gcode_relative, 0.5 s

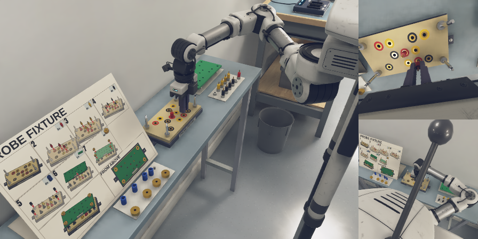R 632 94 60, 0 0 -100, 0 -100 0, 12. Base. Camera 176 874 710, 41 -67 -61, -86 -51 -1

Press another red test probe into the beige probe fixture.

G91 G1 X-0.5 Y-0.9 Z-4.3 A0.0 B0.0 C0.0 S0.0
